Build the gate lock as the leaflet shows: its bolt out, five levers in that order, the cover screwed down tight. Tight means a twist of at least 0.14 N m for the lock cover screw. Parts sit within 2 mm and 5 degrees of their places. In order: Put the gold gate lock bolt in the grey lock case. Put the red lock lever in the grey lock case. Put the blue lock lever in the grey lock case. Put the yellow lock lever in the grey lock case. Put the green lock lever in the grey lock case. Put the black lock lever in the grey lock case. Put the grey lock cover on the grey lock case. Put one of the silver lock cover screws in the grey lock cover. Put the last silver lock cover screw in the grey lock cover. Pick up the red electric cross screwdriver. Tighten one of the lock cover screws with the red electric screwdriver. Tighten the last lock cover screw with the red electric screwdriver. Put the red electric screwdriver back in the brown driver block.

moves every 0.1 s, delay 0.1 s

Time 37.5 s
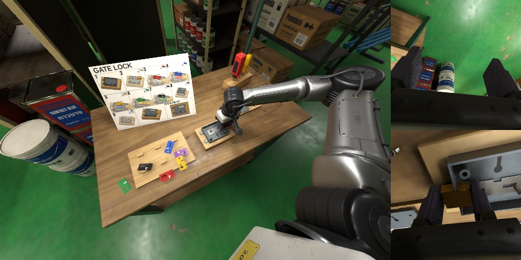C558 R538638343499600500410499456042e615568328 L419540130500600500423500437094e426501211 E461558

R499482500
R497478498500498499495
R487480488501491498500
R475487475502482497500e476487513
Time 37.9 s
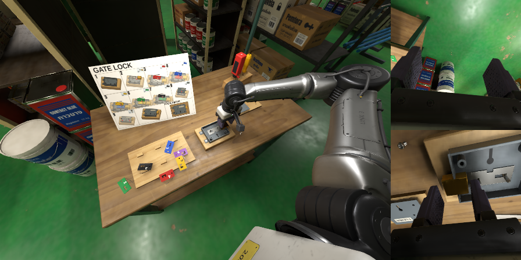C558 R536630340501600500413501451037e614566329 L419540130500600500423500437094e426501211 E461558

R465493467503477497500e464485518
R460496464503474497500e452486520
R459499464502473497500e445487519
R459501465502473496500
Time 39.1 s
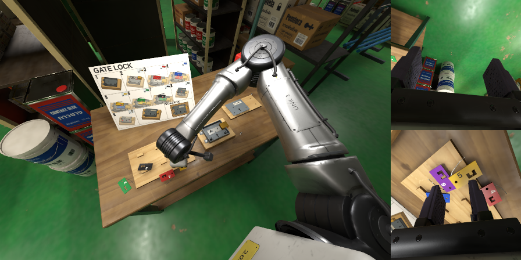C558 R484629294501598520511520403037e539554337 L419540130500600500423500437094e426501211 E461558

R461506465504475500500
R466512471503478500500
R479522481502486500500e468511485
R492528492
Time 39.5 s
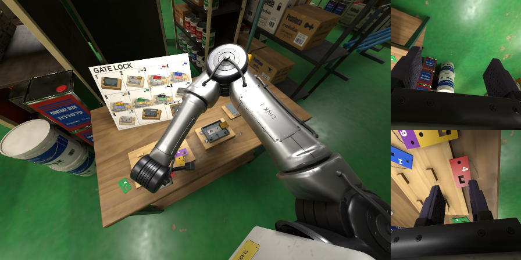C558 R470634281495597524541524412037e520557329 L419540130500600500423500437094e426501211 E461558

R499525499500499501500
R500517502
R500509502500500500500
R499503501
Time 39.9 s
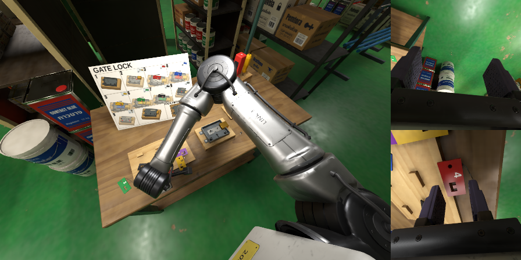C558 R469642281494597524541524412037e518562328 L419540130500600500423500437094e426501211 E461558

hold
hold
R500503502502500500500
R499506504504500500500
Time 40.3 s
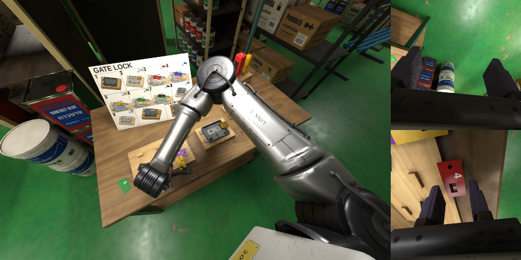C558 R469642282494597525541525413037e517562328 L419540130500600500423500437094e426501211 E461558

R498508504
R498508503501501499500
hold
hold
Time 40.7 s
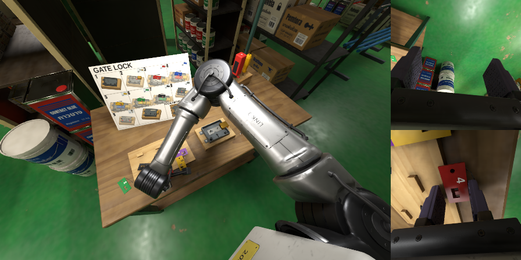C558 R469645283495596528541527413037e516564327 L419540130500600500423500437094e426501211 E461558

R500500500
R500500500500500501480
hold
hold
hold
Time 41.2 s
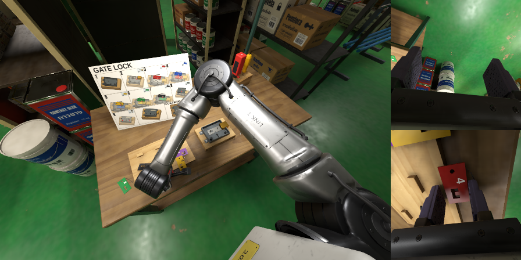C558 R469645283495596528541528413037e516564327 L419540130500600500423500437094e426501211 E461558

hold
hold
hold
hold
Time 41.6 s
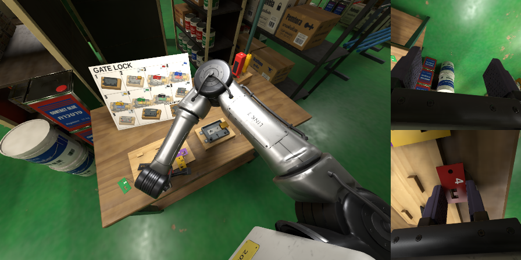C558 R469645283494596528541528413031e516564327 L419540130500600500423500437094e426501211 E461558

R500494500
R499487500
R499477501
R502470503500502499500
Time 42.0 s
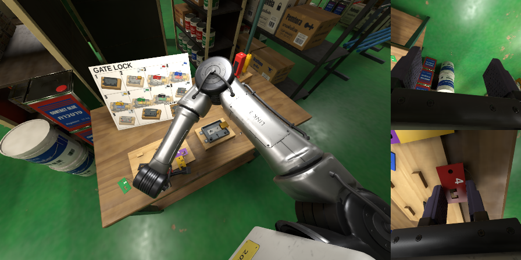C558 R468640283494596528541528413032e517560328 L419540130500600500423500437094e426501211 E461558

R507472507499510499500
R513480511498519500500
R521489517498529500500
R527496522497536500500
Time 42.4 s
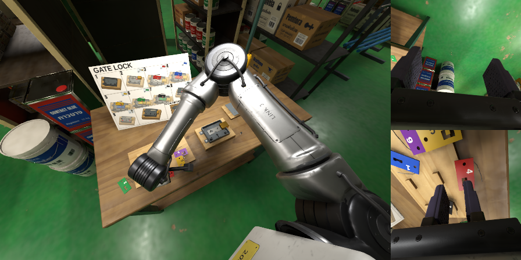C558 R474631288502596526516526405017e524555331 L419540130500600500423500437094e426501211 E461558

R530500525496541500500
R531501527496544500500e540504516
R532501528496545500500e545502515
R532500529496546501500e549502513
